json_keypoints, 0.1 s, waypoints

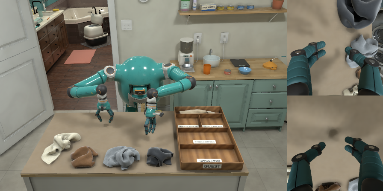R 467 -237 855, 1 0 -100, 9 100 0, 47, tips 0 -33 146, 12 31 147, -12 32 147. L 657 65 889, 41 -11 -91, 81 -40 42, 47, tips 0 33 145, 12 -31 146, -12 -32 146. Base. Camera 1977 69 1878, -87 -2 -48, 0 100 -3
{"right": {"points": [465.9, -237.2, 975.0, 463.7, -270.1, 854.8, 469.5, -203.4, 855.1], "thumb": [0.0, -32.6, 145.9], "index": [11.5, 31.3, 147.1], "middle": [-11.5, 31.7, 146.9]}, "left": {"points": [608.5, 78.3, 998.0, 684.7, 51.0, 903.2, 630.2, 78.1, 875.3], "thumb": [0.0, 32.8, 145.1], "index": [11.5, -31.1, 146.5], "middle": [-11.5, -31.5, 146.3]}, "base": [0.0, 0.0, 0.000]}

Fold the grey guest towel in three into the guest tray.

{"right": {"points": [470.7, -235.9, 973.9, 467.4, -269.0, 853.8, 473.0, -202.5, 853.9], "thumb": [0.0, -32.7, 145.9], "index": [11.5, 31.5, 147.1], "middle": [-11.5, 32.2, 146.9]}, "left": {"points": [608.6, 78.4, 996.2, 684.6, 51.5, 901.4, 630.4, 78.3, 873.6], "index": [11.5, -30.8, 146.4], "middle": [-11.5, -30.8, 146.3]}, "base": [0.0, 0.1, 0.000]}
